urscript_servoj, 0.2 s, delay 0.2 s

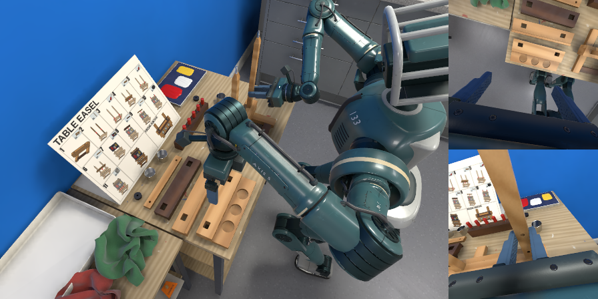R joints 107 29 -120 139 -161 96 -60, 455 -97 145, 94 1 -33, 1 -100 -1, 22. L joints -9 127 29 96 129 -100 22, 374 374 319, 0 0 -100, 0 -100 0, 110. Torso joints 255. Base. Camera 248 690 921, 21 -53 -82, -92 -39 1
servoj([1.8700, 0.5043, -2.0888, 2.4201, -2.8130, 1.6736, -1.0533]) # right
rq_move(205) # right
servoj([-0.1584, 2.2197, 0.5069, 1.6729, 2.2507, -1.7535, 0.3905]) # left
rq_move(0) # left
set_torso([0.255])
set_base([0.000, 0.000, 0.0000])

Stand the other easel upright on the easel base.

servoj([1.8752, 0.5089, -2.0904, 2.4202, -2.8097, 1.6588, -1.0608]) # right
rq_move(167) # right
servoj([-0.1574, 2.2196, 0.5071, 1.6724, 2.2510, -1.7547, 0.3902]) # left
set_base([0.000, 0.000, 0.0001])
